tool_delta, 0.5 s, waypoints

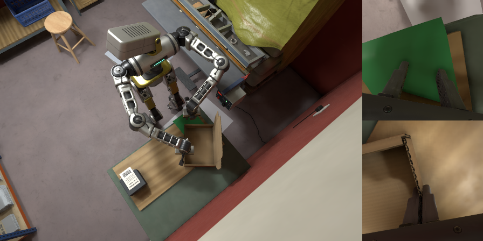R 20 1347 243, 0 100 0, -100 0 1, 3. L 65 1361 490, 0 100 0, 99 0 13, 45. Base. Camera 2233, 0 95 33, 100 0 0

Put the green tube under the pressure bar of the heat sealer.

R500500500500500500501 L500495497500500450508 B500500500
